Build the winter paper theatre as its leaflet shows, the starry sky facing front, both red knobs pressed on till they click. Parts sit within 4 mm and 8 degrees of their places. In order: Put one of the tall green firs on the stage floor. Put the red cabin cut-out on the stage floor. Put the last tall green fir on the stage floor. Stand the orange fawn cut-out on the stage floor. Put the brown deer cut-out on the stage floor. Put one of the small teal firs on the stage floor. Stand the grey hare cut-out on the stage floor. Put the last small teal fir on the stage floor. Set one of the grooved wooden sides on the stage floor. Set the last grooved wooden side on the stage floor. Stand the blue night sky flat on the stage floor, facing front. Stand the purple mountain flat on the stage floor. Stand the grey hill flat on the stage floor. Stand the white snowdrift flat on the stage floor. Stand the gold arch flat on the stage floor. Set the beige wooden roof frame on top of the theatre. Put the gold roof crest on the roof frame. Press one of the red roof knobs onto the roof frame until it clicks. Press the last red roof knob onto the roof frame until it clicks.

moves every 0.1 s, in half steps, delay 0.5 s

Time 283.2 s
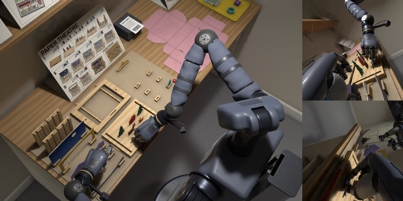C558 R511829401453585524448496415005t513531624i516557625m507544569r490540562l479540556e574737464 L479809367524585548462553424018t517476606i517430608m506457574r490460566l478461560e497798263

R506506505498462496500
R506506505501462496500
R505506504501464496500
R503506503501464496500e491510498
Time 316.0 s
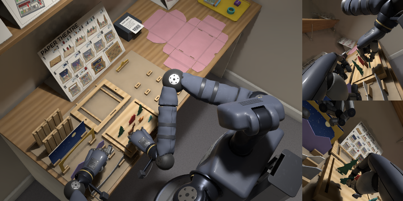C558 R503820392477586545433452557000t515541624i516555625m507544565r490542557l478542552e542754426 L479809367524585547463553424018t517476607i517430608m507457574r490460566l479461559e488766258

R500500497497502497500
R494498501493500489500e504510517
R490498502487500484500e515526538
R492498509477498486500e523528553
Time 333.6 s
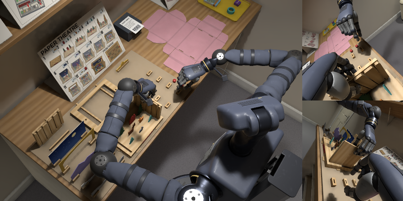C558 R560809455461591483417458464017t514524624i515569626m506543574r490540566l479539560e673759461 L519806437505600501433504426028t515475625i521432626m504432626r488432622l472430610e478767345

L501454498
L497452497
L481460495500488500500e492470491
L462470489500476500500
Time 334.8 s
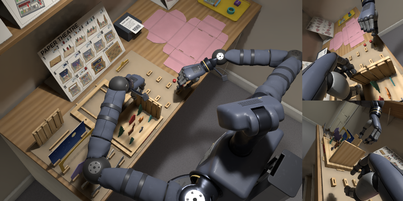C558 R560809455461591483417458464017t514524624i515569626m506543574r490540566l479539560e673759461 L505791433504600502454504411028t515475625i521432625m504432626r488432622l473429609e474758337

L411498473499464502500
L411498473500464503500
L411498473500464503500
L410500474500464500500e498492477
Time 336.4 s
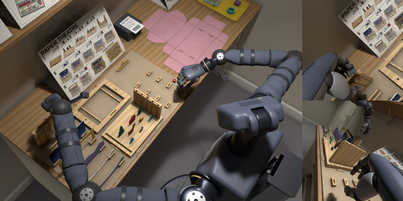C558 R560809455461591483417458464017t514524624i515569626m506543574r490540566l479539560e673760461 L426791409499600503561503421028t515475625i521432625m504432626r488432622l473429609e469753313

hold
hold
L500518500
L500536500
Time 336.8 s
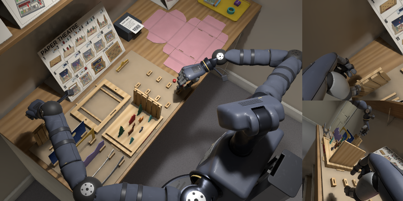C558 R560809455461591483417458464017t514524624i515569626m506543574r490540566l479539560e673759461 L412794404498600502580503440028t515475625i521432625m504432626r488432622l473429609e470752316

L500544500502500501500
L500542500
L501542498
L501538498
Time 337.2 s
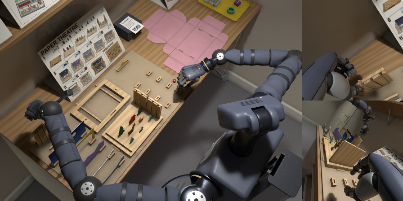C558 R560809455461591483417458464017t514524624i515569626m506543574r490540566l479539560e673759461 L412794404497600502580504440028t515475625i521432625m504432626r488432622l473429609e470752317

L500524500
L500508500
hold
Lt500494500i500504500m500505500r500505500l500504500
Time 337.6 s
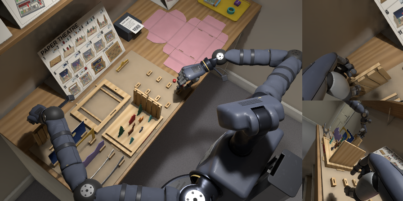C558 R560809455461591483417458464017t514524624i515569626m506543574r490540566l479539560e673759461 L412804404496600502580504440028t515475625i521432625m504432626r488432622l473429609e469756316

L500498500499500502500t500493500m500506500l500505500
Lt500494500i500505500m500506500r500505500l500505500
Lt500494500i500505500m500506500r500506500l500505500
Lt500495500i500505500m500506500r500505500l500504500
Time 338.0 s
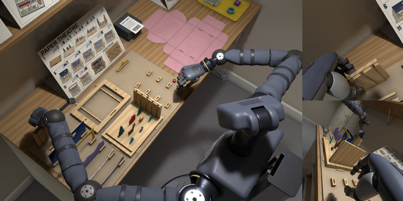C558 R560809455461591483417458464017t514524624i515569626m506543574r490540566l479539560e673759461 L412808404496600502580504440028t515475625i521432625m504432626r488432622l473429609e469759316

Lt500494499i500505500m500506499r500506500l500504500
Lt500499499i500505500m500500499r500506500l500504500
Lt500495499i500501500m500502499r500501499l500507500
L497502500500500497500t501487496i500503498m500504498r500503499l500506500
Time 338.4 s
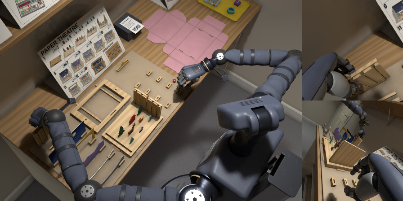C558 R560809455461591483417458464017t514524624i515569626m506543574r490540566l479539560e673759461 L412808404496600502580505440015t515468625i521437625m504438626r488437622l473434609e469759316

L497500500498500496500t502479493i500507497m500506498
L497500500498498496500t502476491i500509496m500507497r501503499l500501500
L496500502498498496500r501504498l500502500
L496496502
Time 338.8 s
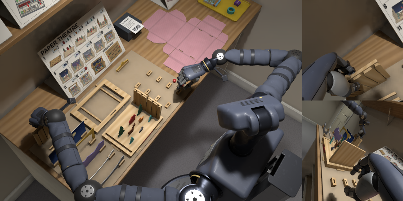C558 R560809455461591483417458464017t514524624i515569626m506543574r490540566l479539560e673759461 L412808404496600502580505440012t515468625i521442626m504441626r487442623l473440609e469759316

L497486500r500503499l501503499
L500474500
L501466498e497478500
L503458500502492501500
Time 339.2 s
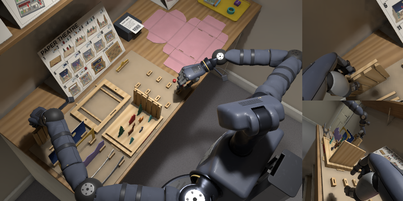C558 R560809455461591483417458464017t514524624i515569626m506543574r490540566l479539560e673759461 L412808404499600501580502440009t515466625i521443625m504442625r488442622l472443610e470759318

L508440499500480503500
L516426500500470503500i499511496l499500500
L527422499500466503500
L539424496499464504500
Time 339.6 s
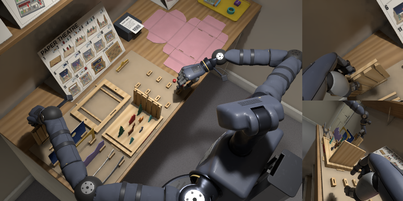C558 R559809455461591483417458464017t514524624i515569626m506543574r490540566l479539560e673759461 L411805404499600500580500440009t515466625i521442625m504442625r487442622l473443609e470758319

L552430494501462506500e506454502
L562438494501462506500t500479492r500502499
L570448494499462504500
L578456494497462503500
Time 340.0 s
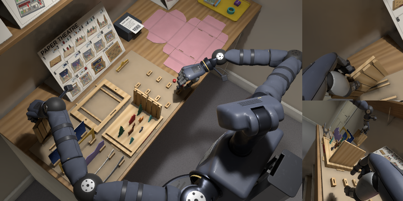C558 R560809455461591483417458464017t514524624i515569626m506543574r490540566l479539560e673759461 L413791404497600501589503455009t516465625i521441625m504442625r487443622l473445609e470751319

L583466494500464503500
L587476492500464503500
L590484492497462503500e516464531
L592490493497462503500t499479492e524442533
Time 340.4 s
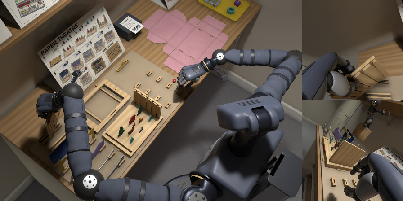C558 R560809455461591483417458464017t514524624i515569626m506543574r490540566l479539560e673760461 L425777403493600500598507482009t516465624i521441625m504442625r487444622l472445609e471742319

L593496494500464503500e530438536
L592506493500462503500e535442539
L590514492497462503500e540444546
L587520492497462503500e544446550
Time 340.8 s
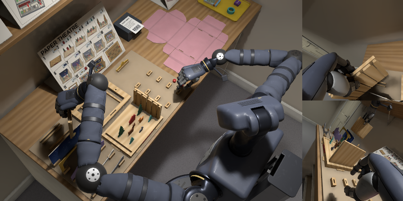C558 R560809455461591483417458464017t514524624i515569626m506543574r490540566l479539560e673760461 L443770401490599498599511511009t516465624i521441625m504442625r487444621l472445609e473736323

L583530494499462502500e549450551
L580538494499462502500e552458553
L575548495499462502500e555466556
L568558494500464503500t498479492m501507497e546484557
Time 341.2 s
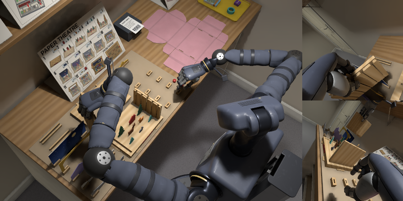C558 R560809455461591483417458464017t514524624i515569626m506543574r490540566l479539560e673760461 L463770400486599496591514538009t516465624i521441625m504442625r487444621l472445609e479724331

L552574494499476502500e523514548
L535586495498488499500e504536539
L517576498
L506556499
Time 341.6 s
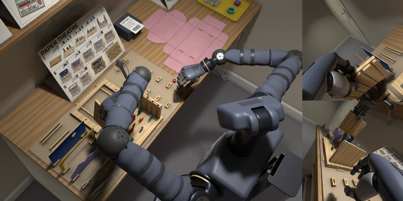C558 R560809455461591483417458464017t514524624i515569626m506543574r490540566l479539560e673759461 L481777398485598491576517562009t516465624i521441625m504442625r487444621l472445609e489713342

L503530500
hold
hold
hold
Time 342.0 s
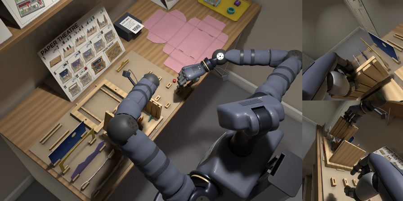C558 R560809455461591483417458464017t514524624i515569626m506543574r490540566l479539560e673759461 L491794397485598489565518574009t516465624i521441625m505442625r487444621l472445609e495715353

L498508499499502502500
L500518500497506503500
L503514503t497480493r501502499l501501500
L505504504
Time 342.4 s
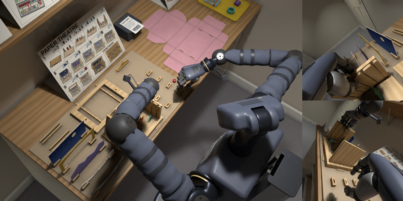C558 R560809455461591483417458464017t514524624i515569626m506543574r490540566l479539560e673759461 L491799397485598489565518573009t516465624i521441625m505442625r487444621l472445609e494719355

L505500504
L503500503
L497500495505500497500
L492500485512500492500
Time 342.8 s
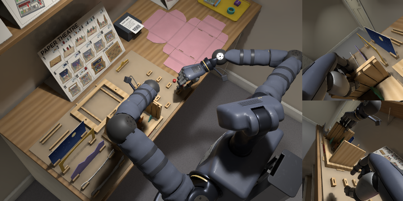C558 R560809455461591483417458464017t514524624i515569626m506543574r490540566l479539560e673759461 L491802397484598488567520571009t516465625i521441625m505442625r487444621l472445609e494721357

L488500480516500490500
L489502478515500489500
L494502479510500491500r500501500
L497504485506500492500
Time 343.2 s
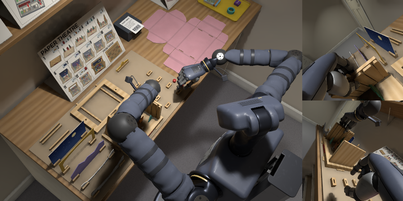C558 R560809455461591483417458464017t514524624i515569626m506543574r490540566l479539560e673759461 L492802398484598489567519572009t515465625i521441625m505442625r488444621l473445609e495721357

L496508492501500493500
L497510497498500493500
L497512500497500495500
L497512500
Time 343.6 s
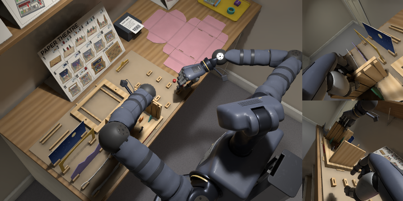C558 R560809455461591483417458464017t514524624i515569626m506543574r490540566l479539560e673759461 L490802394491600499568506573009t516465625i521441625m505443625r488444621l473445609e489719349

L498512499497502497500
hold
L500512500498500499500
hold
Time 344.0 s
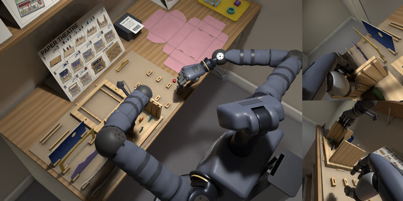C558 R560809455461591483417458464017t514524624i515569626m506543574r490540566l479539560e673759461 L488803394496600501568502573009t516465625i521441625m505443625r488444621l473445609e486720345

L500510497
L500504497
L500496497
L501490498
